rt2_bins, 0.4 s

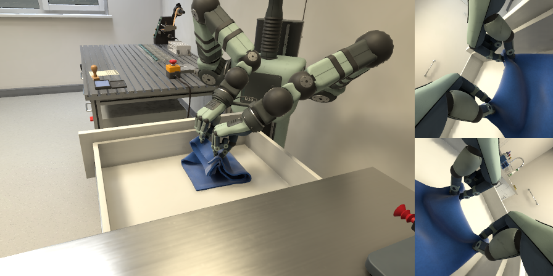R 473 -76 841, 14 -15 -98, 93 -32 18, 0, tips 12 34 104, 13 48 105, 6 38 53, -8 36 47. L 537 -6 842, 14 -16 -98, -32 93 -20, 0, tips 11 -32 104, 14 -47 106, 6 -38 53, -8 -36 47. Camera 1155 200 1221, -83 -32 -45, -38 92 4

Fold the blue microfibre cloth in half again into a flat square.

0 130 126 119 134 134 126 255 128 128 128 128 128 128 128 128 128 128 128 128 131 125 120 135 134 126 255 128 128 128 128 128 128 128 128 128 128 128 128
